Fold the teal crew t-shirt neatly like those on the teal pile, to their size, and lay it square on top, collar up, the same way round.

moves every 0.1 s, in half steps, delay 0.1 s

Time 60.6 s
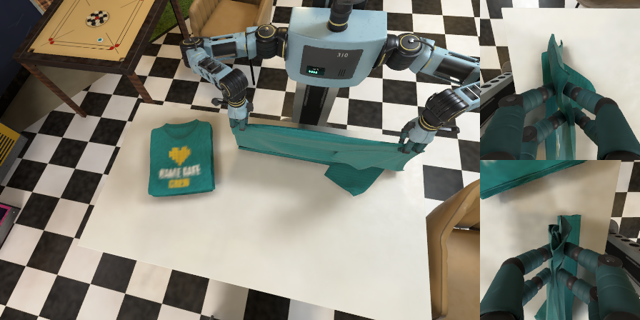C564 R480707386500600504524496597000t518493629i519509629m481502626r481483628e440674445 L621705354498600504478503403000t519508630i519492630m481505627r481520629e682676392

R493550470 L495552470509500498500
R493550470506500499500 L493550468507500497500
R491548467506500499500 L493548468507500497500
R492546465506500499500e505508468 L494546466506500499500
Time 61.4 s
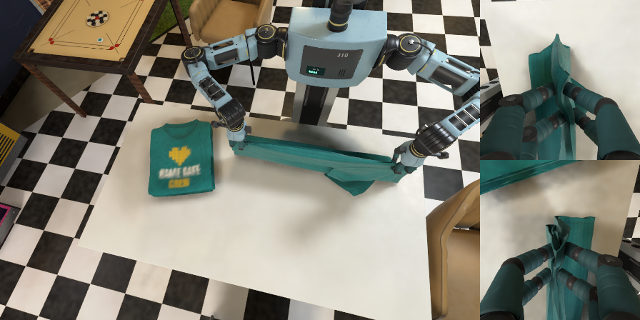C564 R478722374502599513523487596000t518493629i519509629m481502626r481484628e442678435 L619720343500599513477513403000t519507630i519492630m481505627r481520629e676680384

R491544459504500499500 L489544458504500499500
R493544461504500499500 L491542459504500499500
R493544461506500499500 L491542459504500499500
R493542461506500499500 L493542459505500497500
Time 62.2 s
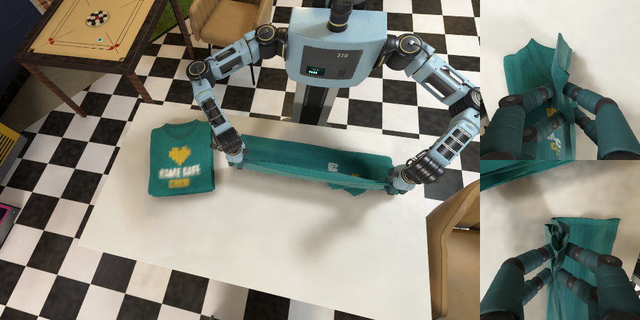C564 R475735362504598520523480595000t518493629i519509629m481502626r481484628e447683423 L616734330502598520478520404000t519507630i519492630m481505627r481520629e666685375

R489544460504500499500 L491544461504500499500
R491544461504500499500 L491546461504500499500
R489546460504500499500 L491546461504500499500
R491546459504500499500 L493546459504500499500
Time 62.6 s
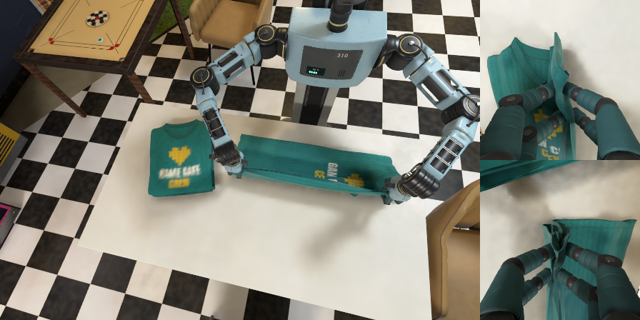C564 R473742355505597523523477595000t518493629i519509629m481501626r481484628e451685417 L614741323503597523478523405000t519507630i519492630m481505627r481520629e660688371

R491546459504500499500 L493546459504500499500
R491544459504500499500 L491544459504500499500
R491542459504500501500 L491542461505500497500
R492540463504500501500 L492540463
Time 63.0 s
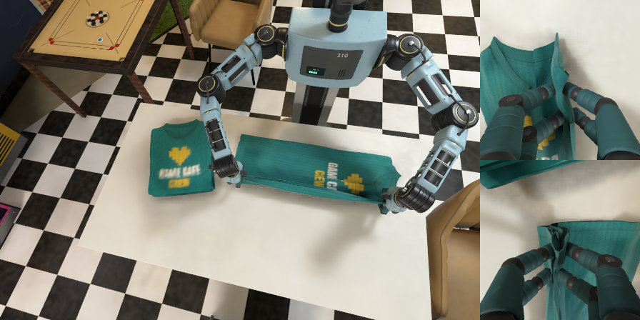C564 R472749349506596526522473594000t518493629i519509629m481501626r481484628e457688410 L613748317503596527478527406000t519507630i519492630m481505627r481520629e652690367

R493536468504500501500 L493536468502500499500
R496530474 L494530474502500499500
R496522481502500500500 L496520481
R498514489 L498512489
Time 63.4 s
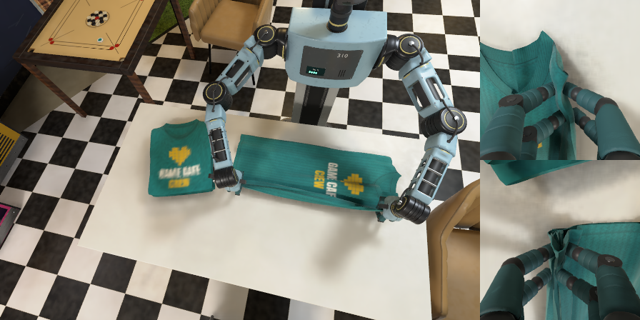C564 R471754344506596528522471593000t518493629i519509629m481502626r481484628e462690404 L612753312504596529478529407000t519507630i519492630m481505627r481520629e644692365

hold
hold
hold
hold
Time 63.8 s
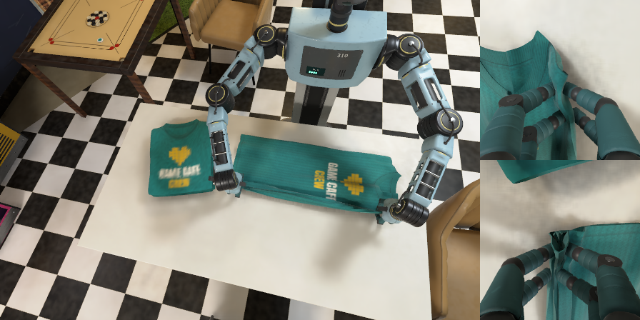C564 R471755343505596529522471593000t518493629i519509629m481502626r481484628e464690403 L612754311504596528478529407000t519507630i519492630m481505627r481520629e643692364

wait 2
R500488508 L502488509
R503476515498502500500 L503474515
R504456526496502501500 L507456524498500501500
R506442534 L509442533496500501500
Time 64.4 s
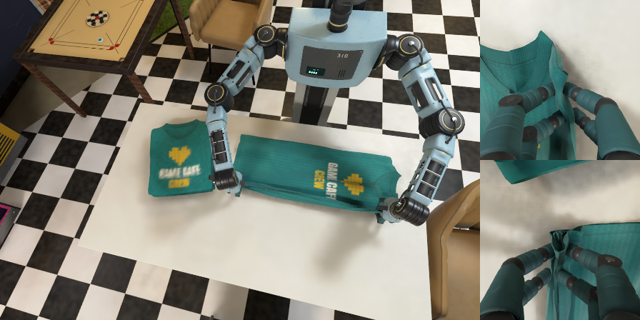C564 R471753344505596528523472593000t518493629i519509629m481502626r481484628e461690405 L612751313504596528478528407000t519507630i519492630m481505627r481520629e646691365

R508432543496500501500e458472538 L509432541496500501500
R510428545496500501500e460470538 L508428545496500501500
R510428547496500501500e461472542 L510430545496500501500
R509432549496500501500e463472543 L512430546496500501500
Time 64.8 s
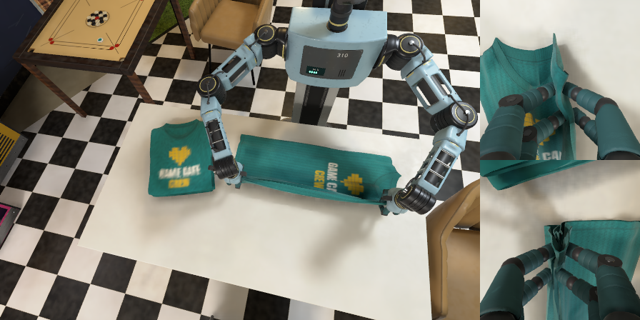C564 R473743350504597525523475594000t518493629i519509629m481502626r481484628e454685412 L613741319504597525478525406000t519507630i519492630m481505627r481520629e654688368

R509432549496500499500e468476542 L513432548496498501500
R511434552496500499500 L513434550496498501500
R511434552496500499500 L514434553
R512436554 L516434553498500501500
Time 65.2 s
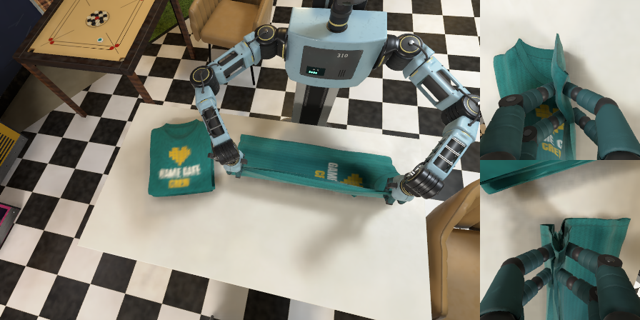C564 R474733358504598522523478595000t518493629i519509629m481501626r481484628e449682419 L615731326503598522478522405000t519507630i519492630m481505627r481520629e662685372

R512434554498500501500 L516432555498500501500
R512432556498500501500 L514430557498500501500
R512430556496500501500 L513430558498500501500e535466525
R511428558 L513432560498500501500e535464527
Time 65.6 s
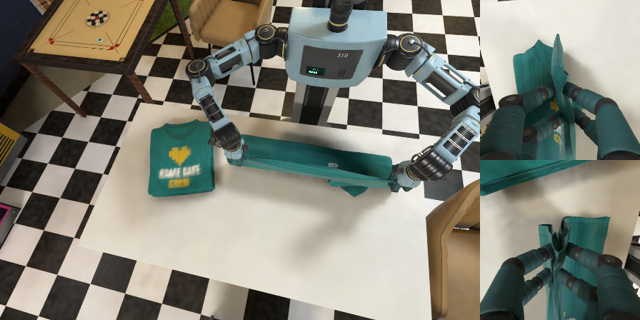C564 R476723365503598519523480595000t518493629i519509629m481501626r481484628e446679425 L617721334503598520478520404000t519507630i519492630m481505627r481520629e668681376

R513428560496500499500 L513432558498500501500
R513428560 L515434561498500501500
R512432562498500500500 L517436561498500501500
R514436563498500501500 L516438563498500501500
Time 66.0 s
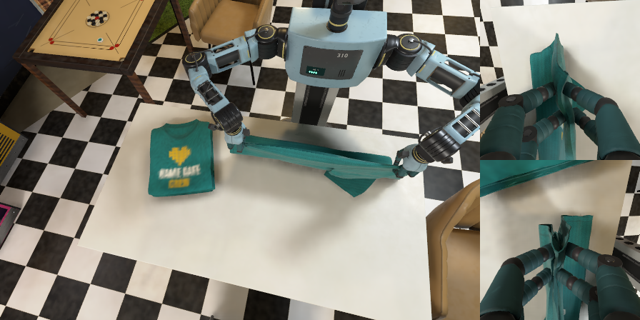C564 R478712374503598517523483596000t518493629i519509629m481501626r481484628e443676432 L619711342502599517478517404000t519507630i519492630m481505627r481520629e674677381

R516442565498500501500 L516442565498500501500
R517448568498500501500 L515446567498500501500
R517456568498500500500 L515456569498500501500
R517464568498500500500 L515464569498500501500
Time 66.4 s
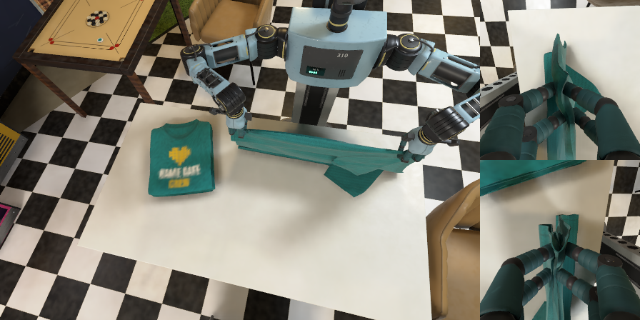C564 R480704384502599515523485596000t518493629i519509629m481501626r481484628e441674438 L621703352501599515478515404000t519507630i519492630m481505627r481520629e678674387

R515476569498500500500 L515474569
R516484573498500500500 L515482569498500500500
R515490575 L516490572
R515492575 L516492573
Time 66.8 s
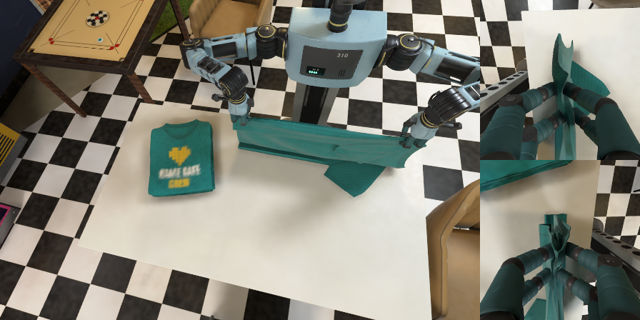C564 R482701394502599513523487596000t518493629i519509629m481501626r481484628e440673446 L623700362501599513478513403000t519507630i519492630m481505627r481520629e683673393

R515494577 L519494578
R517496578 L519496578
R517498578 L519498578
R516498572 L516498572
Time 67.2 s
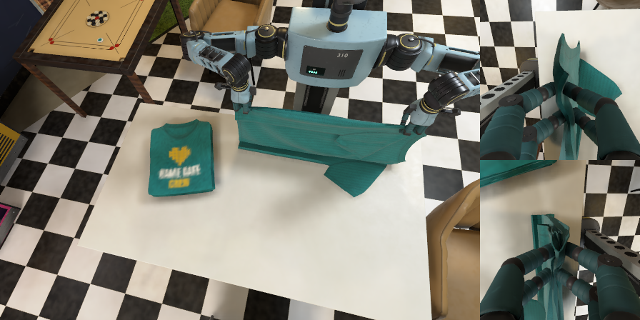C564 R485701405502599513523487596000t518493629i519509629m481501626r481484628e440672456 L626699374501599513478513403000t519507630i519492630m481505627r481520629e687672402

R513498558 L513498558
R510498545 L510498543
R506498528 L508498528
R503498515
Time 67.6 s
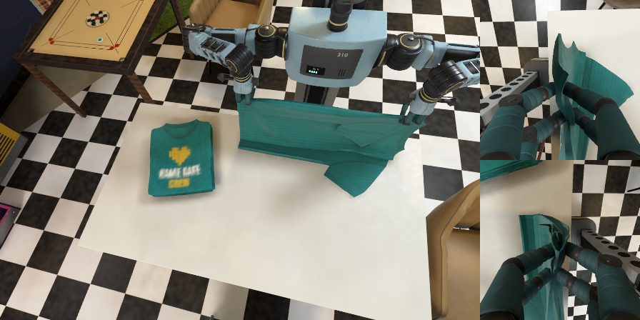C564 R486700413502599513523487596000t518493629i519509629m481501626r481484628e440672462 L627699381501599513478513403000t519507630i519492630m481505627r481520629e689672408

hold
hold
hold
hold
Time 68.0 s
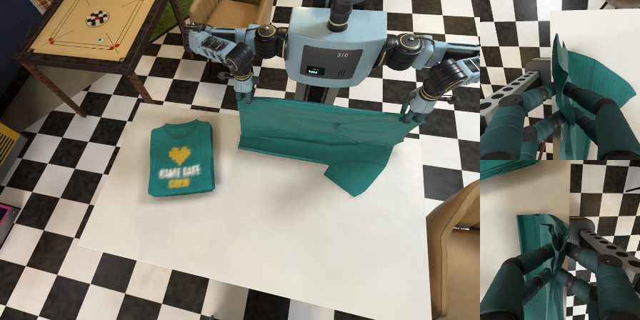C564 R487700414502599514523486596000t518493629i519509629m481501626r481484628e440671463 L627699382501599514478513403000t519507630i519492630m481505627r481520629e689671409

hold
hold
hold
hold
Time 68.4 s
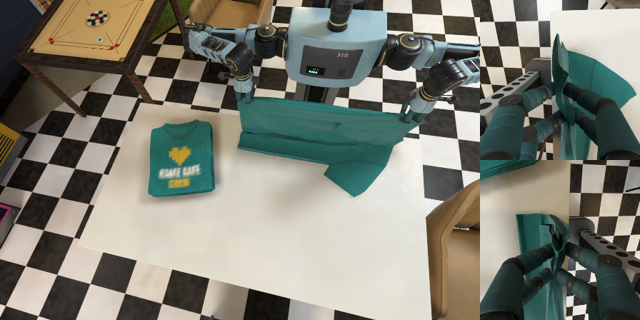C564 R487700414502599514523486596000t518493629i519509629m481501626r481484628e440671462 L627699382501599514478514403000t519507630i519492630m481505627r481520629e689671409

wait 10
R499506498 L501506496
R496516491 L498514491
R494528480502500500500 L496528483502500500500
R494538472 L493536476
